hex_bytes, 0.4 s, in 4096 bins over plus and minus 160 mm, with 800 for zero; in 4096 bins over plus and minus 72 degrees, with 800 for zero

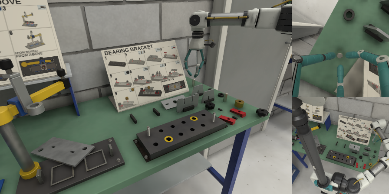R 264 328 893, 0 100 -1, -88 0 -47, 26, tips 0 -19 199, 17 10 199, -17 10 199. Base. Camera 1225, -3 46 89, 100 6 0

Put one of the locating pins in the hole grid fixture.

81080B7EF800800800CEC80079581686D83E82379383F823800800800
